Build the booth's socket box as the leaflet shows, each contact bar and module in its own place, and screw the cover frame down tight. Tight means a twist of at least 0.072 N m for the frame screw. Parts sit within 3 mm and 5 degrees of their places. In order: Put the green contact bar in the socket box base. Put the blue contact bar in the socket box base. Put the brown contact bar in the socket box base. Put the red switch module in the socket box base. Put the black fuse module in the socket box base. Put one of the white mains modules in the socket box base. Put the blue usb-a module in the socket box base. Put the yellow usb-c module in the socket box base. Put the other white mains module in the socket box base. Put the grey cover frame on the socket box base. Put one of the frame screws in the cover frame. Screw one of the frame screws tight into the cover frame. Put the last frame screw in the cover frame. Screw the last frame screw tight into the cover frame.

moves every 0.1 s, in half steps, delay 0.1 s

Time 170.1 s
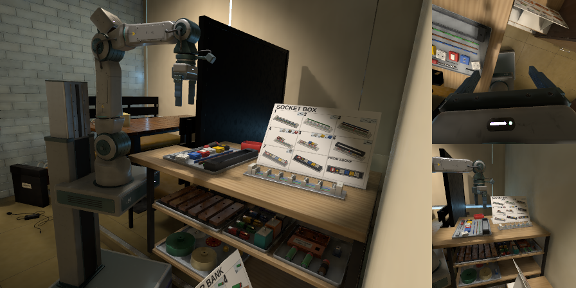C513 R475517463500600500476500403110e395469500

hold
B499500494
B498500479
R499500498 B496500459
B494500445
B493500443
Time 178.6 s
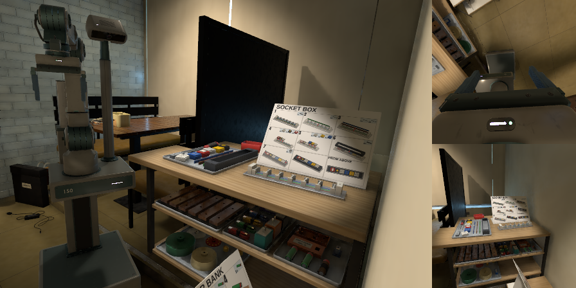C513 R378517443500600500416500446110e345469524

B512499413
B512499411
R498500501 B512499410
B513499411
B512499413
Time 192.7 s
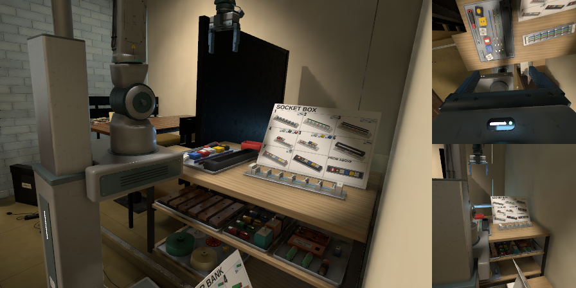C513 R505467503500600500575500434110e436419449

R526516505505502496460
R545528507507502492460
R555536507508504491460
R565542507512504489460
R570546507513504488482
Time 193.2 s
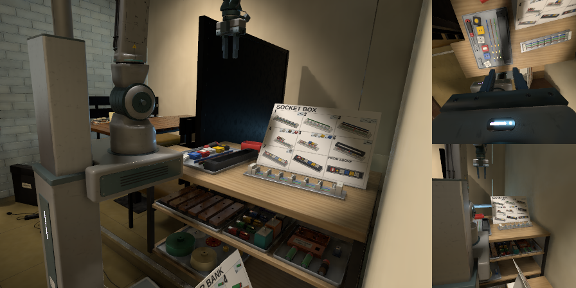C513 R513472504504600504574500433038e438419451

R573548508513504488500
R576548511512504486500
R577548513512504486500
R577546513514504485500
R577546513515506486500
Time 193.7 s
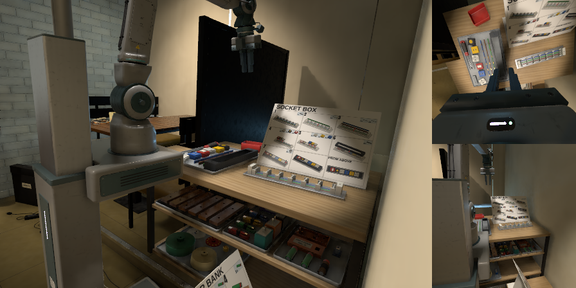C513 R533485506516598515571499430020e445420456

R577546513513506488500
R577546513513504488500
R578546512514504485500
R578546512514504485500
R578546512513504488500
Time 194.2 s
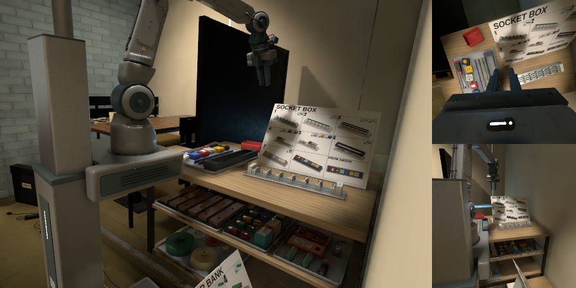C513 R552497509528593525568499427020e455422462

R572546513512504489500
R564542512512504489500
R547532510510504490500
R535522507507502492500
R520512503
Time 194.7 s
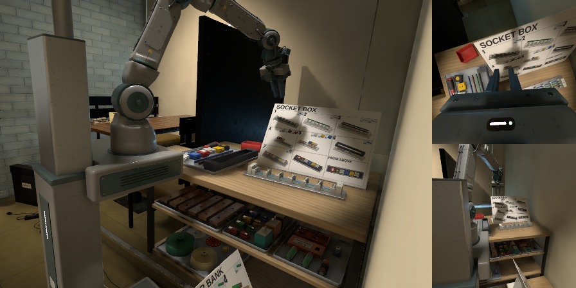C513 R567506512535588532566501425020e467426467

hold
hold
hold
hold
R488510501498500501492
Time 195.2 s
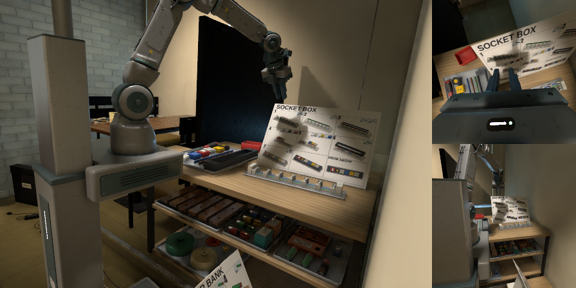C513 R569508512537587533566500425020e468427468

R475522503495498504500
R459538505493496508500
R449548505492496509500
R440558507490496510500
R436564508488494511500
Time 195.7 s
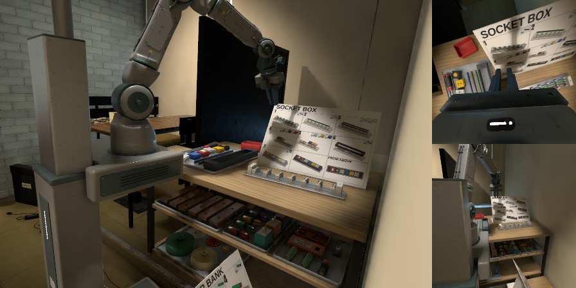C513 R562515513533590530567500426012e467427469

R434570509487494512500
R434570509485494514500
R433568510485494514500
R432566509487494512500
R432566509487494512500
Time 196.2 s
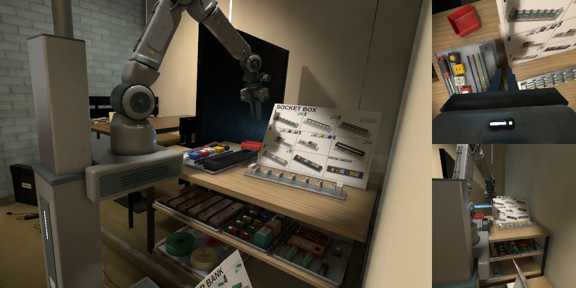C513 R544533516521596520571499430012e466427473

R433566507487494512500
R433568507487494512500
R432570509487494512500
R430570507487494512500
R433566507487494512500
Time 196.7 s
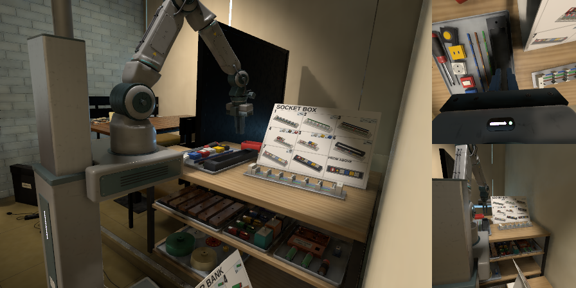C513 R527550518510599510575499434012e467430480

R439562505488494511500
R448554507490494510500
R458542507492496509500
R469530508493498508500
hold
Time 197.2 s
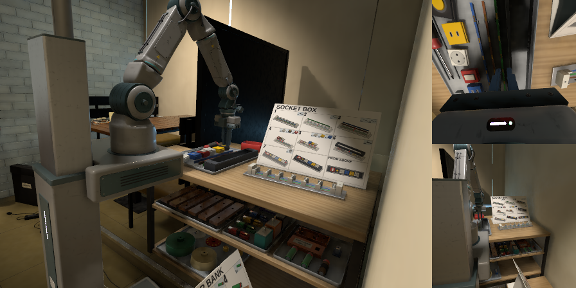C513 R514564519501600501578500437012e469435489

R494504502
hold
R500500500
hold
R500502497
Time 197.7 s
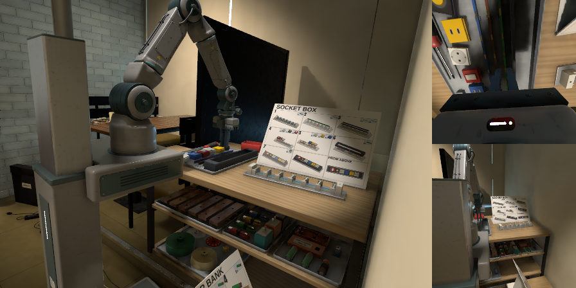C513 R513565520500600500578500437012e469436491

R496506491
R491514484
R489520478500498500500
R489528478
R491532484
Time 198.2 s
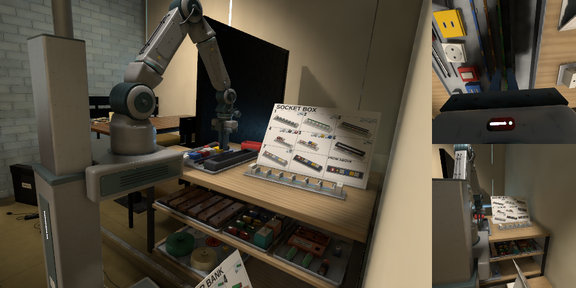C513 R511568517500600500578500438012e470436491

R494534492
R497528500
R500518500
R500508500
hold
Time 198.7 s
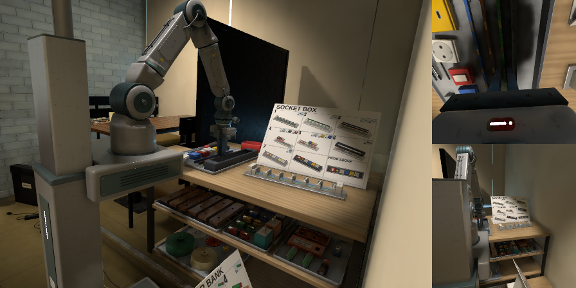C513 R510575515500600500578500438012e474439493

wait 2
R497502500
R494504499
R494506499
R497508500500502500500
R502510499
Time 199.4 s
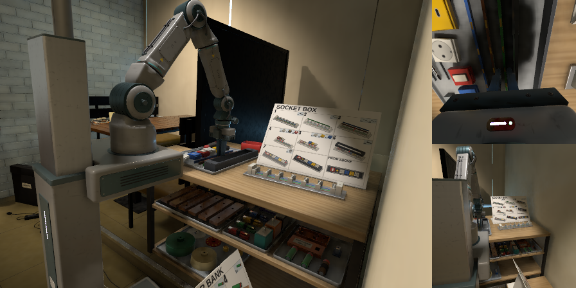C513 R509576515500600500578500438012e474439493

R502510499
R500508500
R500506500
R500504500
R500502500
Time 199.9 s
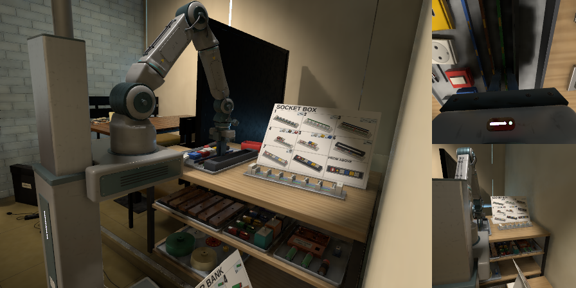C513 R509578515500600500578500437012e475441494

hold
hold
R500500497
R502502496500500500488
hold
hold
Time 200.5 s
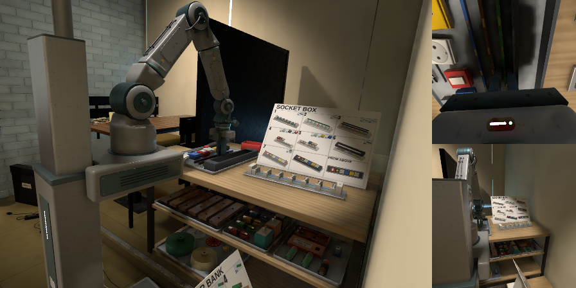C513 R509578515500600500578500437012e476441494

hold
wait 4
R500488500
R500472500
R498452501
R498440501
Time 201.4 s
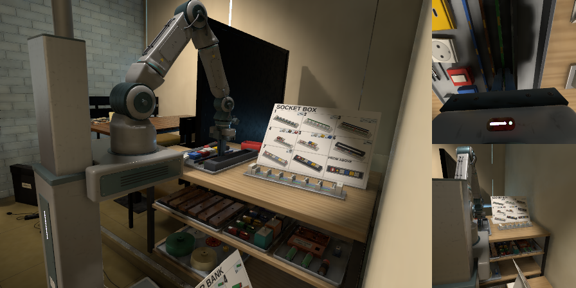C513 R509576515500600500578500437004e474439493

R500444500e462472479
R501458502
R501480502
hold
hold
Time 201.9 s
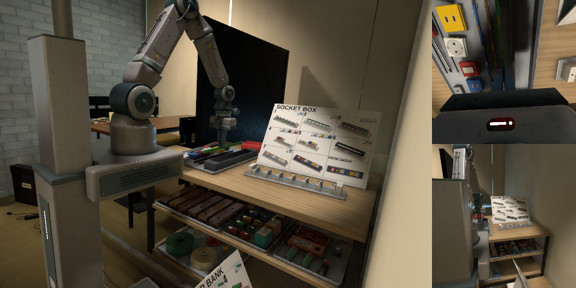C513 R509565515500600500578500437004e467434488

R500498493500504500500
R499498486500512500500
R499496478500520500500
R500498473500526500500
R500496470500530500500
R499496466500534500500
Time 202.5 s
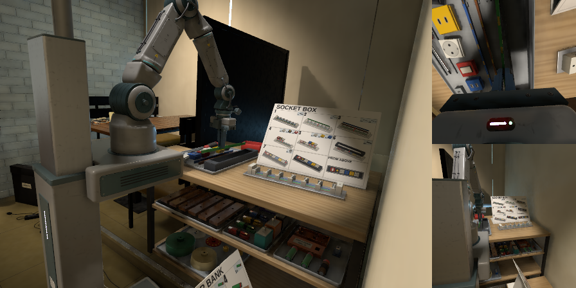C513 R509564512500600500571500430004e466433487

R499494466500536500500
R501494464500536500500
R499494466500534500500
R499494466500534500500
R499492466500536500500
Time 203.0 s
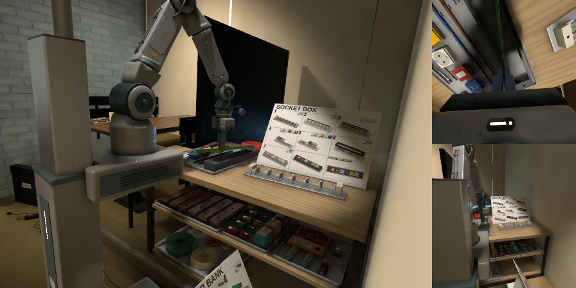C513 R509563503500600500545500411004e464431484

R501494464500536500500
R508494464500536500500
R515496464500536500500
R533496463500536500500
R544500462500536500500
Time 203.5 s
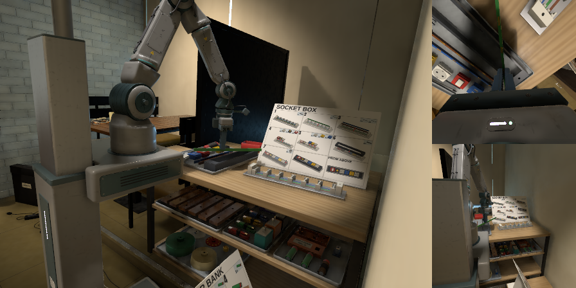C513 R510561494500600500515500401004e463429481

R554502462498534501500
R559504461497534500500
R561502465499536498500
R559502466502536499500
R561502465502536499500
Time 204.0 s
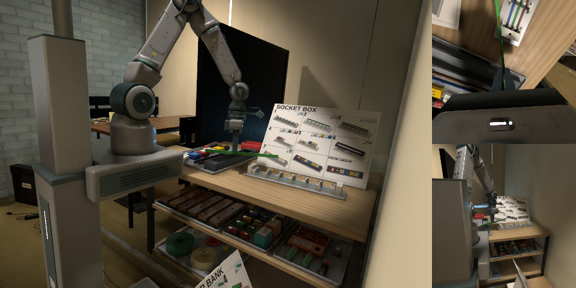C513 R523562485499600500484499401004e471432482

R561502465500536500500
R561500465499534498500
R563500463499532498500
R566504461500528500500
R570506460500522500500
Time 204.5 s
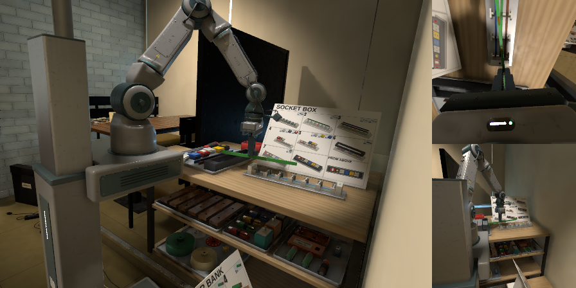C513 R538562476500600500456500410004e480438483

R577510460500512500500
R581512458e556542495
R579516462
R571516467500502497500
R555510474
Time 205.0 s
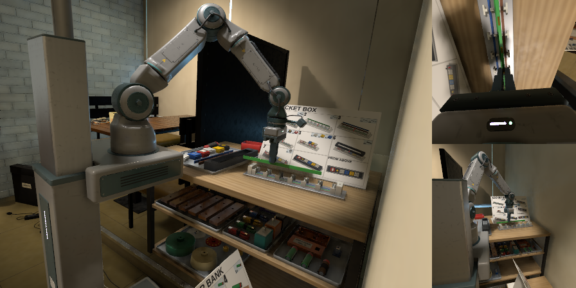C513 R557565465499600500447500415004e494447482

R540506480
R520502490
hold
hold
hold
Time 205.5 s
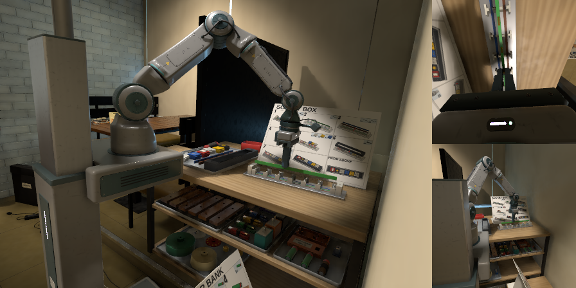C513 R566567461500600500446500416004e500452479

hold
R503508500500500503500
R506514501
R506520501
R503518500
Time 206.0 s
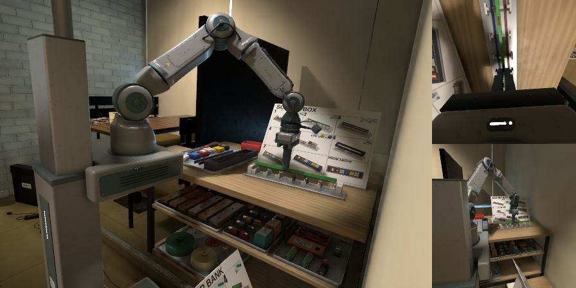C513 R566568461499600500446499416004e501454480

R500512500
hold
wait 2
R497500500
hold
R497504500
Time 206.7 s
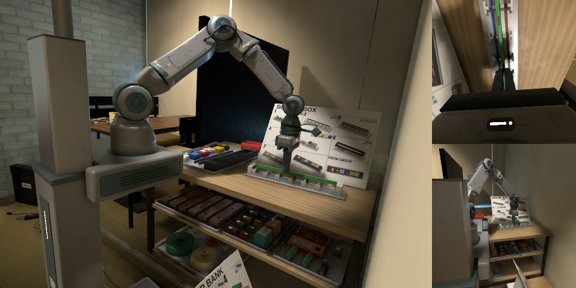C513 R566571461499600500446500416004e502455480

R499506498
R499508498
R500508500
R498510501500498500500
R498512501
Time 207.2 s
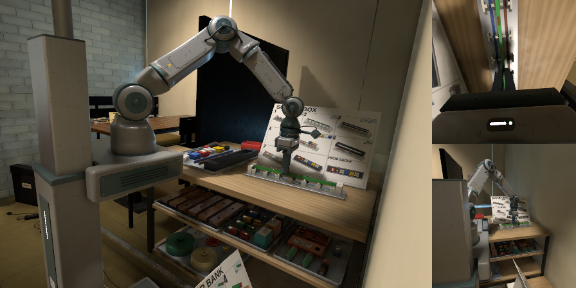C513 R566572461499600500446500416004e503455480

R500512500
R500512500500500500500
R500510500
R499510498
R500510500
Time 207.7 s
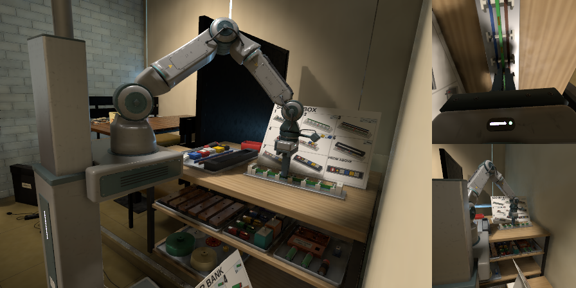C513 R566575461499600500446500416004e504457480

R498512501
R498512501
R498510501
R500500500
hold
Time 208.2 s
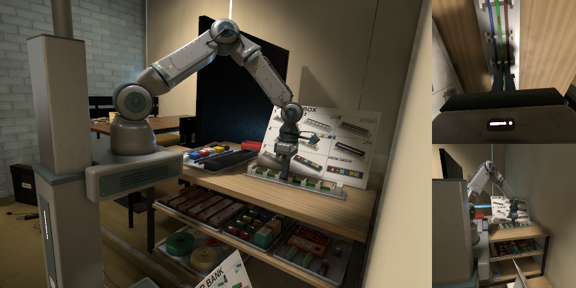C513 R566577461500600500446500416004e505458480

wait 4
R498502501
R498506501
R498510501
R498514501
hold
hold
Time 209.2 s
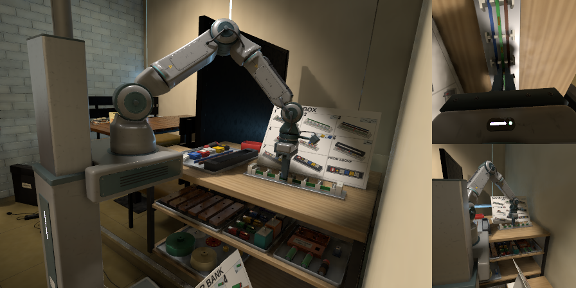C513 R566577461500600500446500416004e505458480

hold
R498516501
hold
hold
R498514501
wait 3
R500504500
R498506501501500502514
R498508501501500502508
hold
hold
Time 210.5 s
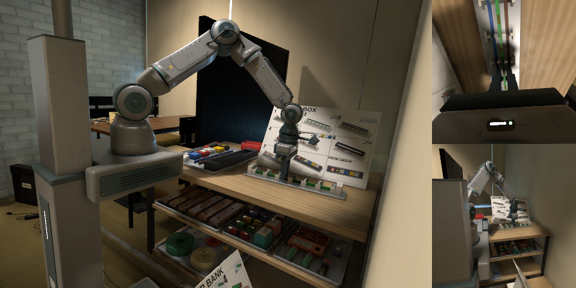C513 R566578461499600500446500416012e505458479

hold
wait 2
R500484500
R498468501
R498446501
R495438504500498500500
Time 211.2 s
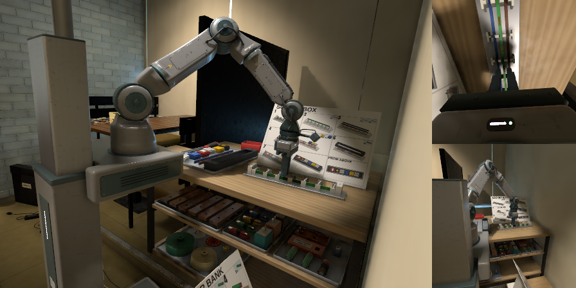C513 R566574462499600501446500416012e504457479

R490436510500492500500
R476448521500484500500
R462470536500474500500
R447490547498468501500
R444500552498464501500
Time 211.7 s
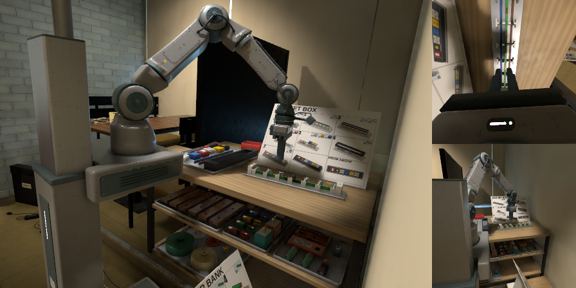C513 R560562467499600501458500409012e495447479

R442500553500464500500
R442500553500464500500
R442502553500464500500
R441502554500464500500
R441502554500464500500
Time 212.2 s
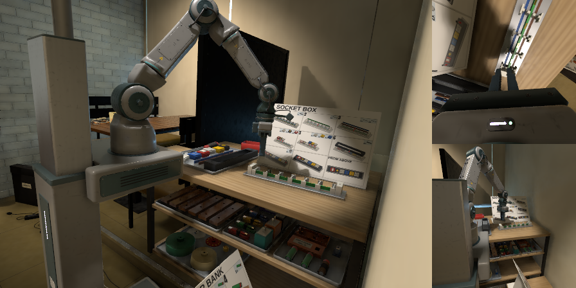C513 R546562480499600500488500401012e486441482

R439500553500464500500
R439498553500464500500
R441498551500464500500
R442498553500464500500
R443500555500464500500
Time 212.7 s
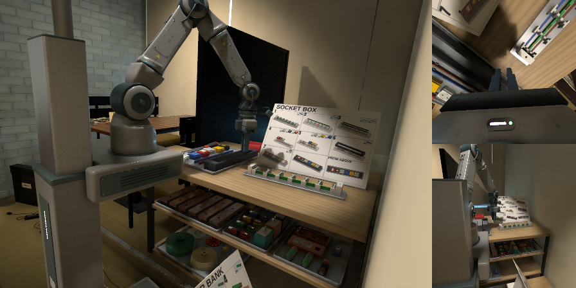C513 R531562493500600499520499402012e476436484

R442500556501464502500
R442500553501464502500
R444500552500462500500
R444500552500462500500
R441500551500464500500
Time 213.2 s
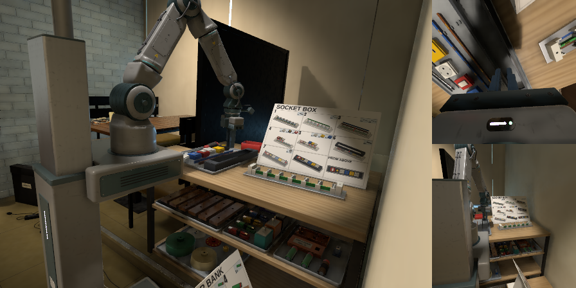C513 R518562506500600500547500412012e469433485

R441500551500464500500
R441500551500464500500
R444508549500468500500
R453518540500472500500
R467538527500480500500e502518533
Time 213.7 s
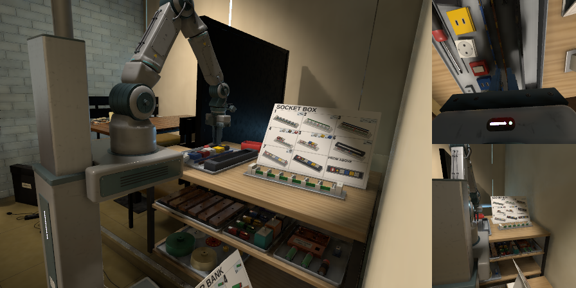C513 R503563520501600499573499432012e462432488

R484552515501488502500e516526538
R495554506e523528535
R500542500e523522525
R499524498e514512512
Re507504502
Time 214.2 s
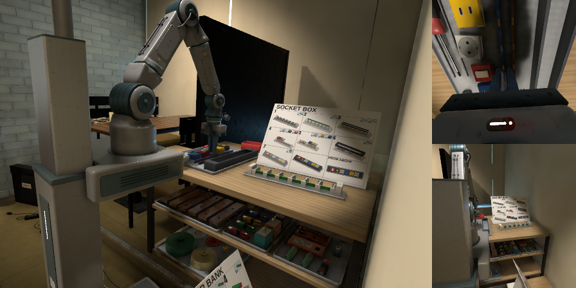C513 R500574522500600500578500438012e466438496

hold
hold
hold
R502504503
R502508506
R501512504
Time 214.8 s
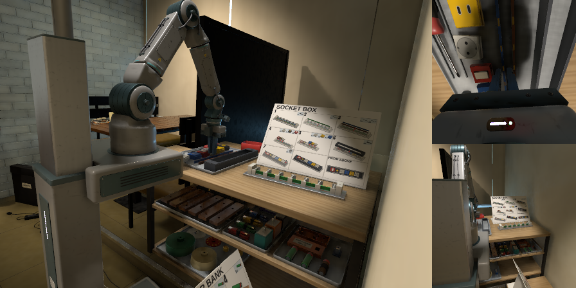C513 R500575523500600500578500437012e467438497

R500512503
R500512500
R503510500
hold
R501504502
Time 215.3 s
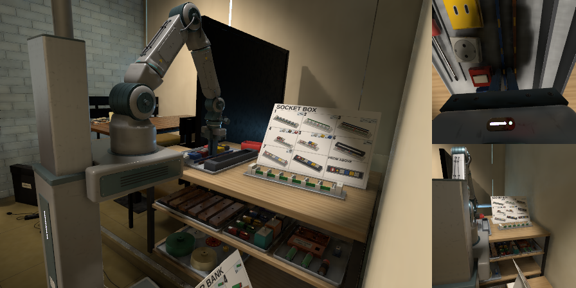C513 R500578523500600500578500437012e468440499

hold
hold
hold
R500498497500500500488
hold
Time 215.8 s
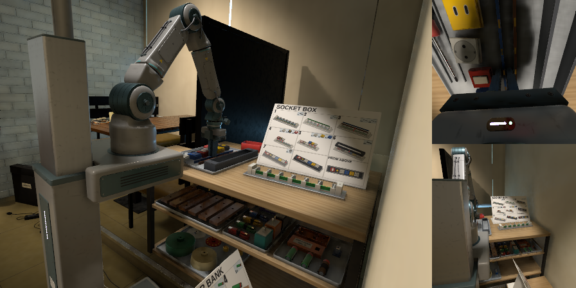C513 R500578524500600500578500437012e469441499

R500500500
hold
hold
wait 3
R500484500
R500468500
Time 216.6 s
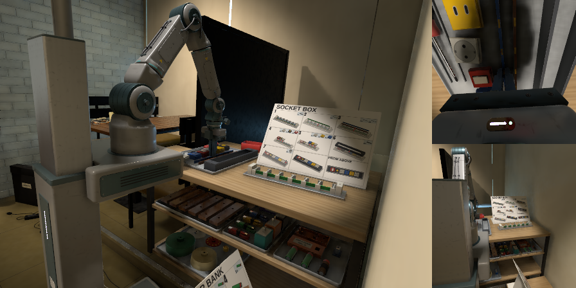C513 R500578524500600500578500438004e469441499

R502446499
R502436496500502500500
R504440489500508500500
R506456478500518500500
R509476466500526500500
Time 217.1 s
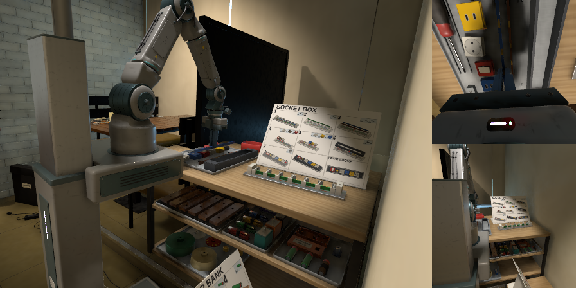C513 R500566523500600500577500436004e462434492

R511490457500532500500
R511498452499536498500
R513498450499536498500
R514498452500536500500
R514496452500536500500
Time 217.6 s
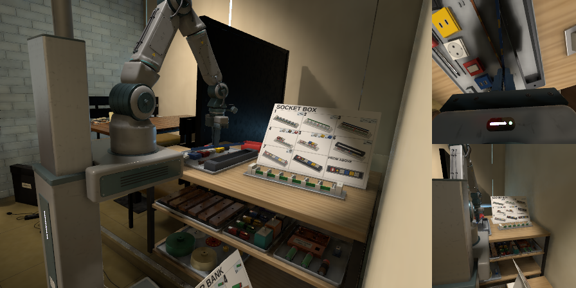C513 R503562511501600500554499416004e460431487

R513498453498534501500
R513498453500534500500
R512498456500536500500
R514496455500536500500
R523496458500536500500
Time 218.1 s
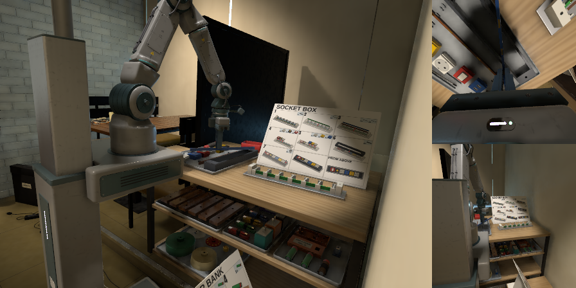C513 R506562500500600500529500404004e461429483

R535498459500534500500
R550502460500534500500
R561502462499536498500
R565502464499536498500
R567502465500536500500
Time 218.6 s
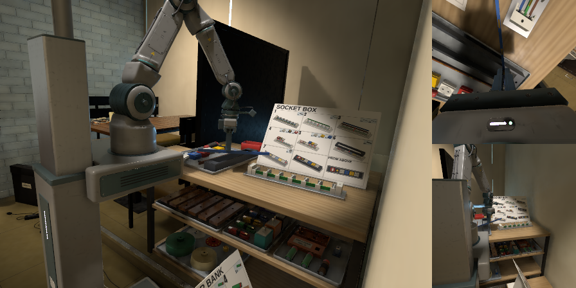C513 R517562489500600500495500400004e466431482

R567502465500534500500
R567502463500536500500
R564502462499536498500
R563502463500536497500
R565502464502534499500
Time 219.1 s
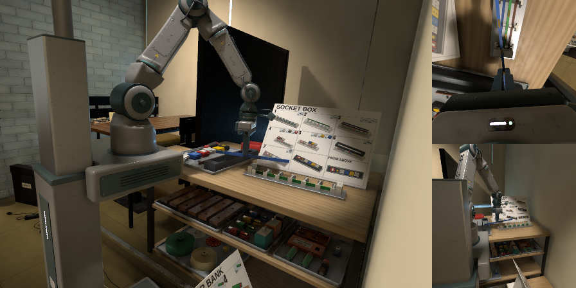C513 R533562480500600499465499406004e476436483

R570502463500530500500
R575502464500522500500
R580502463500514500500
R584502462
R586504461
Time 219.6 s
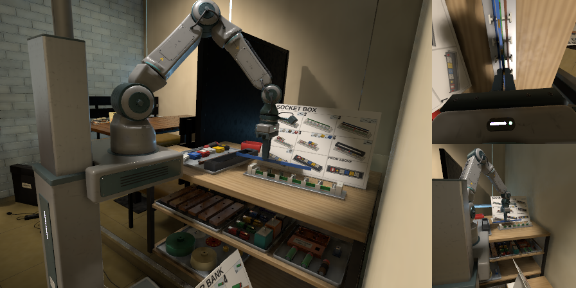C513 R552563471500600500446500416004e488443483

R579506469e551542495
R565510474
R544516485
R526520491
R509514496
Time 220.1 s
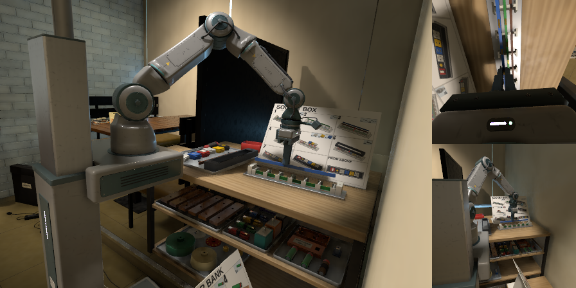C513 R567565464499600500446499416004e500453481

R502506499
hold
hold
R500500500
R502500499
R503500498
